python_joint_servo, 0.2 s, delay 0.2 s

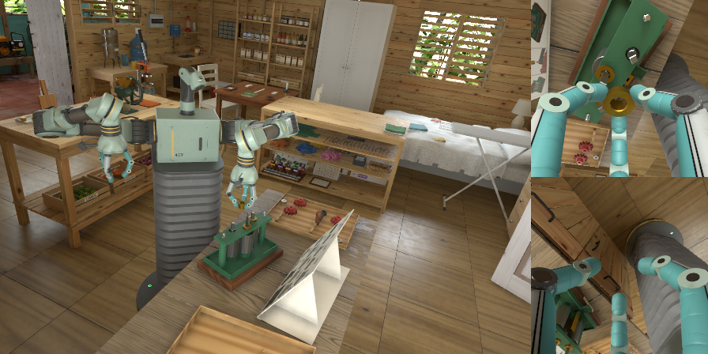R joints 115 54 -83 110 -121 142 23, 409 -285 329, 0 0 -100, -96 29 0, 46, tips 0 -31 147, 27 16 147, -27 15 146. L joints 116 25 -106 80 -102 109 -70, 550 141 271, 0 0 -100, 6 -100 0, 27, tips 0 21 146, 19 -11 146, -18 -11 146. Torso joints 426. Base. Camera 1612 -158 910, -85 30 -43, 28 95 10
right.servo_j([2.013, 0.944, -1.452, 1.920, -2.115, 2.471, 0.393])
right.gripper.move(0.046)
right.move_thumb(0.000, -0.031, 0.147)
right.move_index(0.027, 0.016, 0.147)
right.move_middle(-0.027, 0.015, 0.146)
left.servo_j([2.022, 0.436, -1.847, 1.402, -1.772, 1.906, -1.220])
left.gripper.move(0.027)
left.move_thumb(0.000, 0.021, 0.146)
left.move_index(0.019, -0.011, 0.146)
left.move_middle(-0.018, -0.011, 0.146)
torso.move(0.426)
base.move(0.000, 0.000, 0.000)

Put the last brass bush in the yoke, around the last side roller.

right.servo_j([2.013, 0.944, -1.450, 1.923, -2.113, 2.471, 0.396])
right.move_middle(-0.027, 0.016, 0.146)
left.servo_j([1.934, 0.348, -1.833, 1.361, -1.789, 1.835, -1.145])
left.gripper.move(0.013)
left.move_thumb(0.000, 0.005, 0.139)
left.move_index(-0.001, 0.001, 0.135)
left.move_middle(0.000, 0.001, 0.136)
